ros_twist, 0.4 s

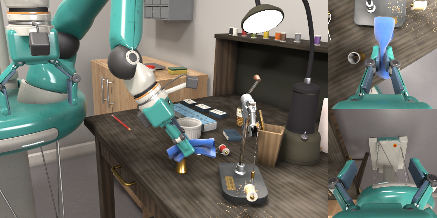R 492 64 233, 0 0 -100, 0 -100 0, 96. L 512 356 101, 31 48 -82, 84 -55 0, 9. Camera 1029 -5 401, -82 48 -32, 50 87 1

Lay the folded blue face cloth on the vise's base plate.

right_twist: {linear: {x: 0.000, y: 0.000, z: 0.000}, angular: {x: 0.00, y: 0.00, z: 0.00}}
right_gripper: {position: 0.096}
left_twist: {linear: {x: 0.135, y: 0.126, z: -0.055}, angular: {x: 0.07, y: -0.05, z: -0.05}}
left_gripper: {position: 0.007}
